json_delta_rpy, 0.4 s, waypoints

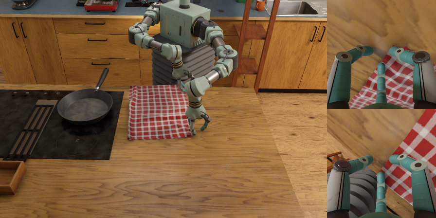R 287 278 20, -25 20 -95, 75 -58 -32, 39, tips 0 -28 147, 24 13 147, -24 13 146. L 517 563 16, -7 7 -99, 93 36 -4, 37, tips 0 27 146, 24 -14 146, -22 -13 146. Camera 1378 1223 980, -55 -57 -62, -72 69 1

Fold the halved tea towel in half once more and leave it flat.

{"right": {"position": {"x": 0.2, "y": 0.5, "z": -2.2}, "rotation": {"roll": 0.0, "pitch": 0.1, "yaw": 0.0}, "grip": 0.28, "thumb": {"thumb_x": 0.0, "thumb_y": -0.8, "thumb_z": -0.3}, "index": {"index_x": 0.1, "index_y": 1.4, "index_z": 0.4}, "middle": {"middle_x": 0.0, "middle_y": 3.0, "middle_z": 0.0}}, "left": {"position": {"x": 0.5, "y": -2.2, "z": -2.6}, "rotation": {"roll": 0.0, "pitch": 0.4, "yaw": -0.1}, "grip": 0.19, "thumb": {"thumb_x": 0.0, "thumb_y": -6.7, "thumb_z": 0.5}, "index": {"index_x": -5.9, "index_y": 3.1, "index_z": 0.1}, "middle": {"middle_x": 4.1, "middle_y": 2.4, "middle_z": 1.3}}}
